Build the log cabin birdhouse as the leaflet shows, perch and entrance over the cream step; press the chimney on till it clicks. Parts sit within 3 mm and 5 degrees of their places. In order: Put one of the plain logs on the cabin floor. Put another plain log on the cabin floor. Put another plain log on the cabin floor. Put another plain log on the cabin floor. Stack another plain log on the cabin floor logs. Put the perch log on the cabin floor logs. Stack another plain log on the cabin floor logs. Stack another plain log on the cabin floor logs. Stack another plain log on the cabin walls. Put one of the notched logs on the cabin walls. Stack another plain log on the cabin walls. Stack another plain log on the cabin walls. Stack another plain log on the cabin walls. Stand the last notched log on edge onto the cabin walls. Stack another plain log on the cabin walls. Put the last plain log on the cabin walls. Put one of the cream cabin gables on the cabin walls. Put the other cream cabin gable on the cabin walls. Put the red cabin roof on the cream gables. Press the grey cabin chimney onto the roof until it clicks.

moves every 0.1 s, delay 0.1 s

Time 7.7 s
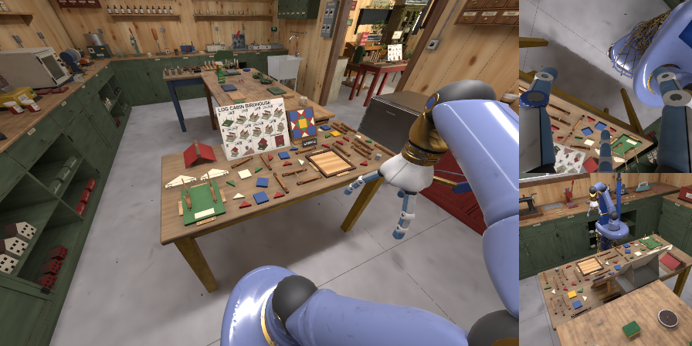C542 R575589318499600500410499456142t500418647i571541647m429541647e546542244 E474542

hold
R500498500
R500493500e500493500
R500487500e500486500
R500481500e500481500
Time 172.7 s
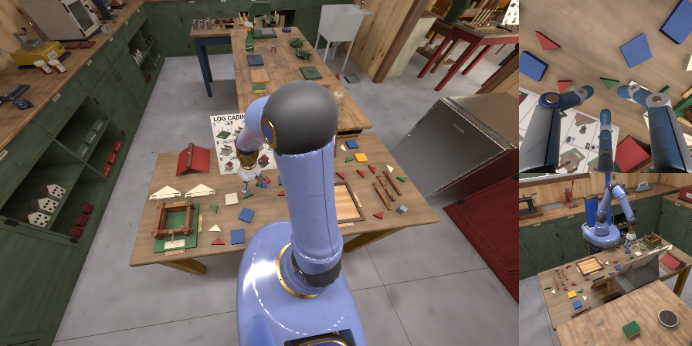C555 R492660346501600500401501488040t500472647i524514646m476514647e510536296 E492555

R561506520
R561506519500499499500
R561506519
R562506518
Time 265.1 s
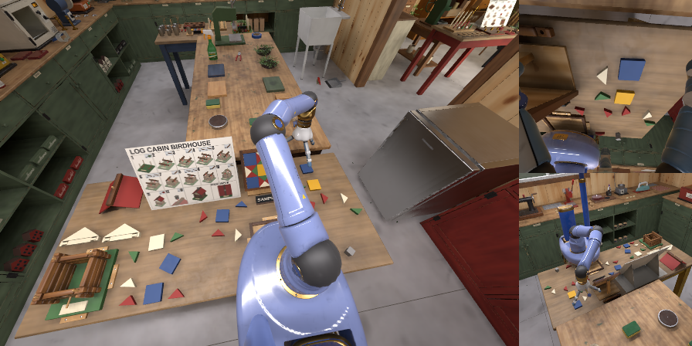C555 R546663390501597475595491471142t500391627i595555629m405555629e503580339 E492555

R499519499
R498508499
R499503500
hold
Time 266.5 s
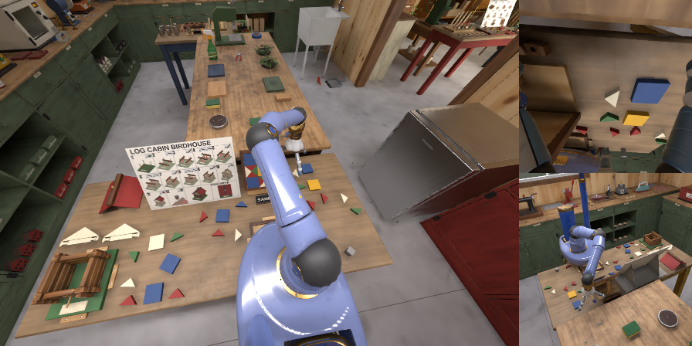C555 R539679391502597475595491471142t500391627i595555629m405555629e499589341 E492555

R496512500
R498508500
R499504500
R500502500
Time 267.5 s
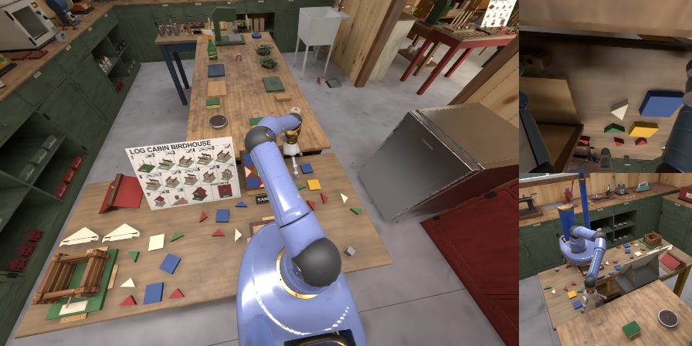C555 R536685391502597476595491471142t500391627i595555629m405555629e498592341 E492555

R503503500500500498500
R502503500e497506500
R501503500
R502502500
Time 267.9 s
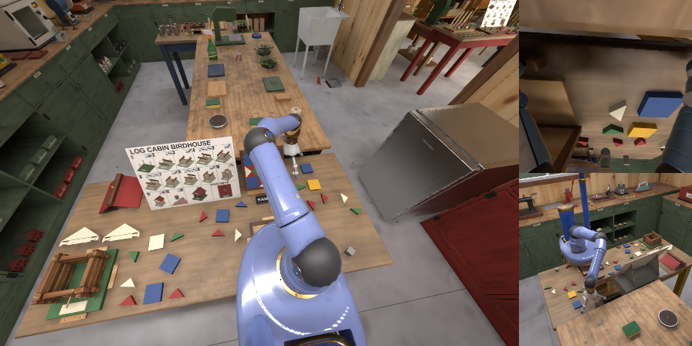C555 R537686391503597476595489471142t500391627i595555629m405555629e497593342 E492555

R505501500
R508500501
R511500501
R515500501
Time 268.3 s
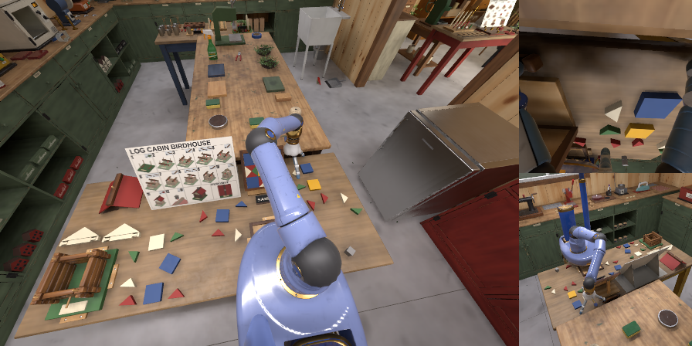C555 R540686391503597476595489471142t500391627i595555629m405555629e499594342 E492555

R519499502
R523499503
R525500503
R527500502
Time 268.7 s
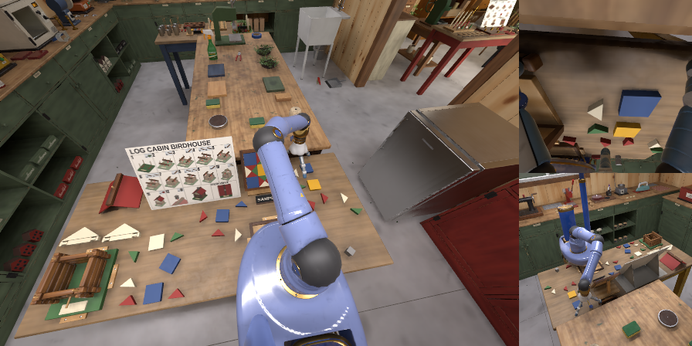C555 R549686392503597476595489471142t500391627i595555629m405555629e504594344 E492555

R528500502
R529500503
R529500503e519508506
R529500503
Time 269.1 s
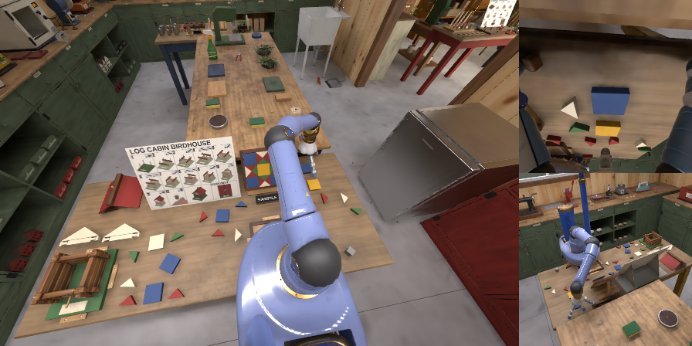C555 R561686393503597475595489471142t500391627i595555629m405555629e513596347 E492555

R528500503
R527500502
R525499502
R522499502
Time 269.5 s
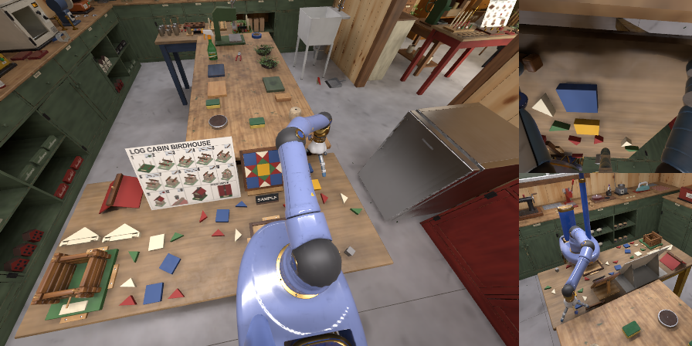C555 R573686395503597475595489471142t500391627i595555629m405555629e522599349 E492555

R519500502
R514500501
R509500501
R504497501
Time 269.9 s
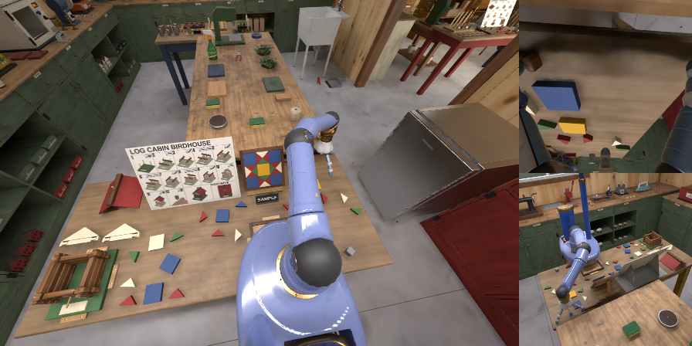C555 R580686395503597475595489471142t500391627i595555629m405555629e529601350 E492555

R501493500
R500486500
R500482500
R500480500
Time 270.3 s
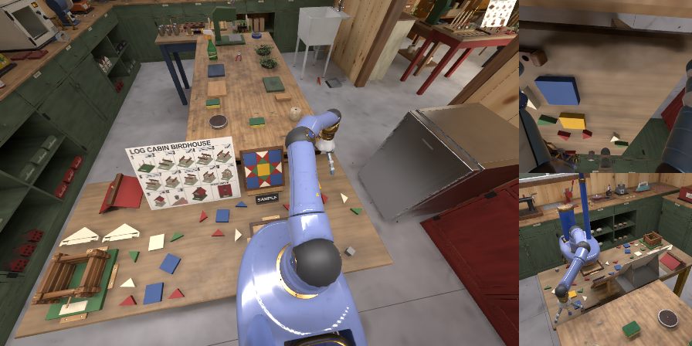C555 R581682396503597476595489471142t500391627i595555629m405555629e530599350 E492555

R500480500
R500486500
R500493500e498500500
R500497500
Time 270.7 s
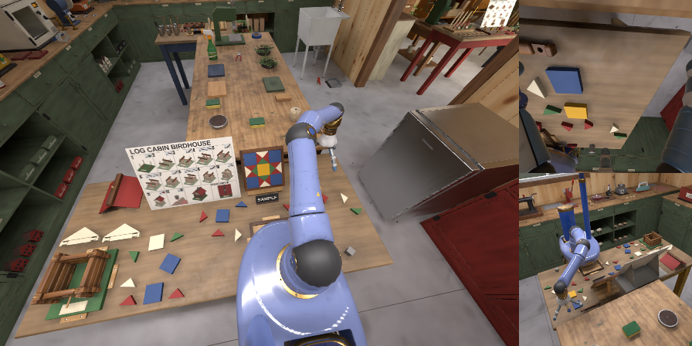C555 R581675396503597476595489471142t500391627i595555629m405555629e530595349 E492555

hold
hold
hold
R494499500502505500500t500506505i494497504m505497504
R487497501504511500500t500512509i489494507m511494507
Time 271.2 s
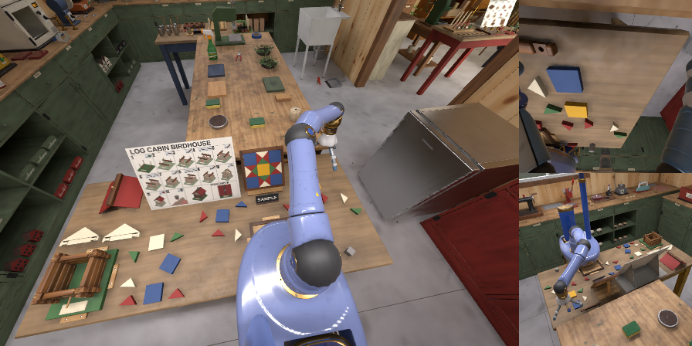C555 R581675396503597476595489471142t500391627i595555629m405555629e529596349 E492555

R481495502506516500500t500511509i489494508m511494508
R477495503507520500500t500511509i490494508m510494508
R473495502507522501500t500511508i490494508m510494508
R472495503508523501500t500512508i489494508m511493508
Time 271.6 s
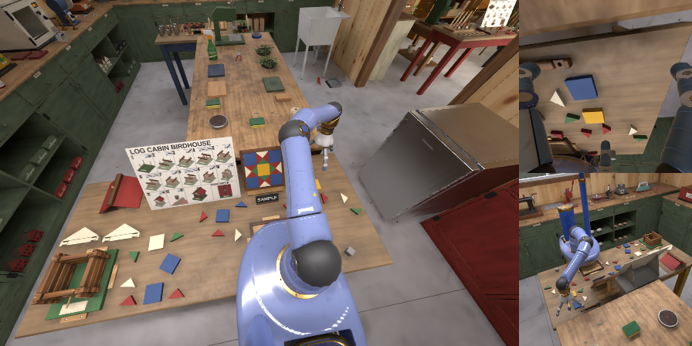C555 R573673397499599484586493449142t500403638i584548638m416548637e522591348 E492555

R471496503508524501500t500511506i489494506m511493506
R471497503508525501500t500510504i489494504m511494504e472489490
R472499503508524500500t500508501i491494502m509495502e471492490
R473501503508523500500t500506500i491494501m509495501e472493489
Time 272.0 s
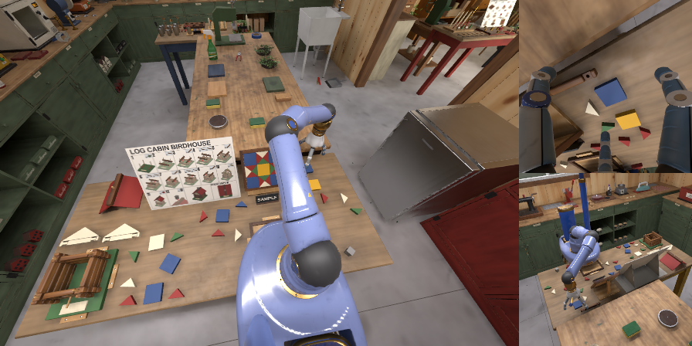C555 R561672398494600497562502421142t500418646i570541646m430540646e511584344 E492555

R474502502507521501500t500504500i489494500m511494500
R476502502506519501500t500505500i490494500m511494500
R478502502506517500500t500510500i490495500m511494500
R480502502506516500500t500510500i490494500m511494500
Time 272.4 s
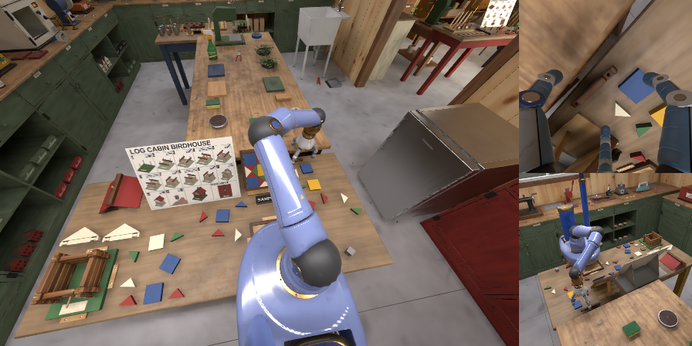C555 R549672400495599510533511406122t500426647i557533647m443533646e500581339 E492555

R484502502504513500500t500509500i490494500m511494500
R488502502503510500500t500508500i490494500m511494500
R492502501502506500500t500508500i490494500m511494500
R495500500501503500500t500509500i490494500m510494500
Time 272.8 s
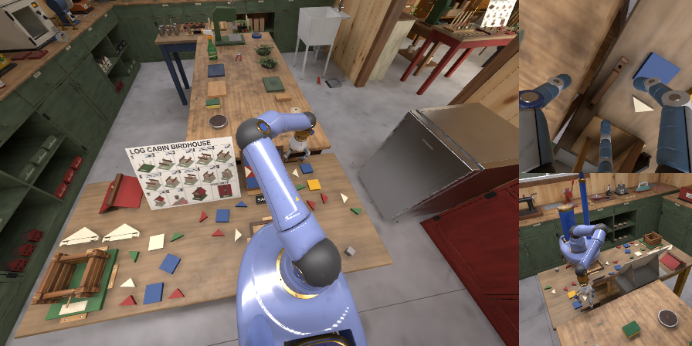C555 R542673401498598518514518403094t500438647i545526647m456526646e493580335 E492555

Rt500510500i490494500m510494500
R500500500t500510500i489494500m510494500
Rt500510500i489494500m510494500
Rt500512500i495497500m504497500
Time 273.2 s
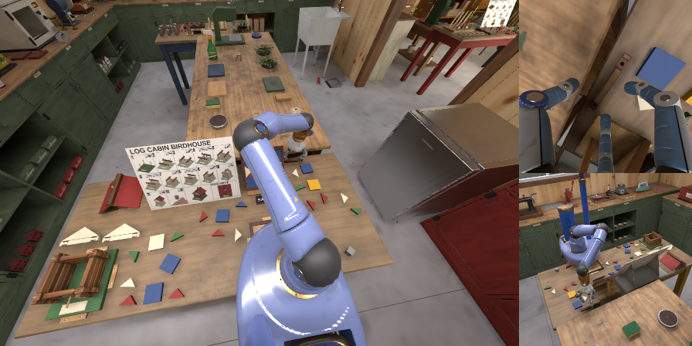C555 R541674401498598519511519402067t500451647i533519647m468519647e492580334 E492555

Rt500512500i495497500m504497500
Rt500512500
Rt500504499i494497499m505497499
Rt500513495i482489492m519490492
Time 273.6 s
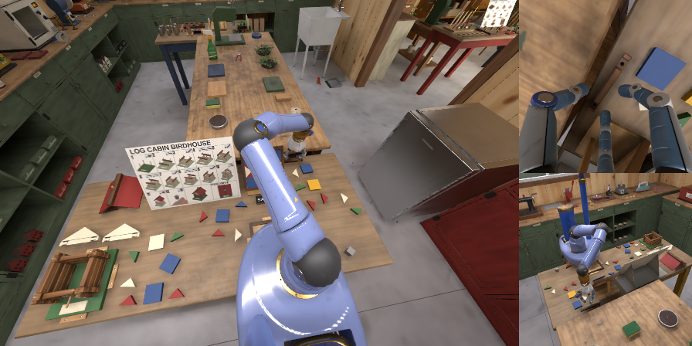C555 R541674401498598519511519402047t500466647i526515647m474514647e492580334 E492555

R500503500501501500500t500504500i501500500m500501500
R499513499t500509498i492496497m508496497e497508502
R498522498500501500500t500498502i509505503m491505503e497513504
R498523499e499513505
